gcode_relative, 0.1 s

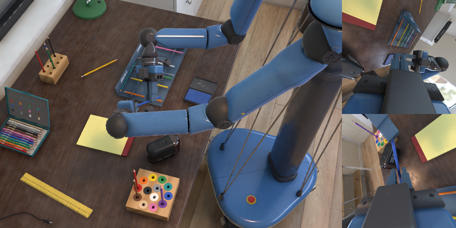R 504 -74 158, 13 72 -68, 71 -54 -45, 17. L 570 -17 196, -25 -74 -62, -1 -64 77, 6. Base. Camera 564 850 1357, -8 -57 -82, -98 18 -2

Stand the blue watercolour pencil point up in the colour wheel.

T1 G91 G1 X-0.3 Y-0.9 Z0.6
T2 G91 G1 X0.7 Y0.9 Z0.6 A0.0 B0.0 C0.0 S0.0
